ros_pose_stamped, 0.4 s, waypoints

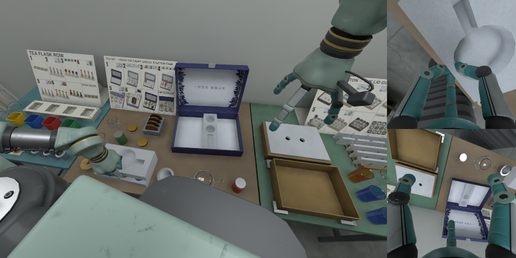R 441 -104 412, 0 0 -100, 0 100 0, 142, tips 0 -82 147, 71 41 147, -71 41 147. L 201 414 77, 0 -1 -100, 99 17 0, 5, tips 0 15 146, 4 -6 146, -7 -6 144. Base. Head 22 52. Camera 94 30 690, 56 23 -79, 37 -93 0
right_pose: {position: {x: 0.4407, y: -0.1044, z: 0.4115}, orientation: {x: -0.001, y: -1.000, z: 0.000, w: 0.001}}
right_gripper: {position: 0.1421}
right_thumb: {thumb_x: 0.0000, thumb_y: -0.0818, thumb_z: 0.1467}
right_index: {index_x: 0.0708, index_y: 0.0407, index_z: 0.1467}
right_middle: {middle_x: -0.0707, middle_y: 0.0407, middle_z: 0.1467}
left_pose: {position: {x: 0.2006, y: 0.4142, z: 0.0768}, orientation: {x: 0.644, y: 0.765, z: -0.002, w: 0.002}}
left_gripper: {position: 0.0054}
left_thumb: {thumb_x: 0.0000, thumb_y: 0.0154, thumb_z: 0.1464}
left_index: {index_x: 0.0042, index_y: -0.0058, index_z: 0.1456}
left_middle: {middle_x: -0.0074, middle_y: -0.0058, middle_z: 0.1443}
base: {forward: 0.0000, left: 0.0000, turn_left: 0.000}
head: {pan: 0.380, tilt: 0.915}

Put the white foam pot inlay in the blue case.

right_pose: {position: {x: 0.4406, y: -0.1044, z: 0.4116}, orientation: {x: -0.001, y: -1.000, z: 0.000, w: 0.001}}
left_pose: {position: {x: 0.2022, y: 0.4140, z: 0.0917}, orientation: {x: 0.644, y: 0.765, z: -0.003, w: 0.002}}
left_gripper: {position: 0.0019}
left_thumb: {thumb_x: 0.0000, thumb_y: -0.0028, thumb_z: 0.1373}
left_index: {index_x: -0.0118, index_y: 0.0092, index_z: 0.1326}
left_middle: {middle_x: 0.0068, middle_y: 0.0052, middle_z: 0.1342}
base: {forward: -0.0001, left: 0.0001, turn_left: 0.000}
head: {pan: 0.382, tilt: 0.914}
